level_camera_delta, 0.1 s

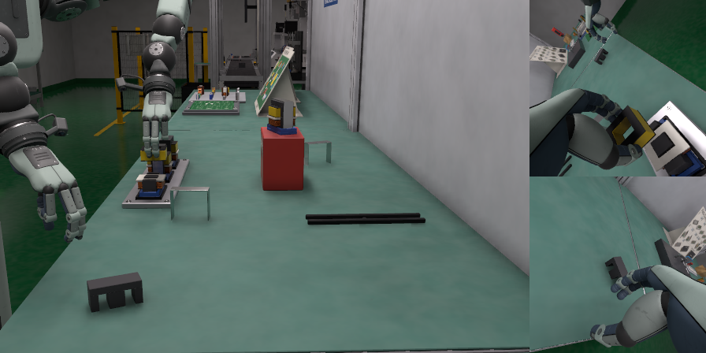R -285 268 716, 0 100 1, 78 0 -62, 47, tips 12 10 105, 20 70 106, 5 70 105, -8 34 56. L -223 232 1074, 0 100 -1, -12 1 99, 37, tips 12 -15 104, 20 -64 105, 5 -65 105, -8 -35 47. Base. Camera 342, 0 26 97, 100 -1 0

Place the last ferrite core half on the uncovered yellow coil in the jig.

R522495480500514500501t500500500i500501500m500500500r501500500 L490521517501508501485t502477495i499512498m500511497r500500500 B500500500
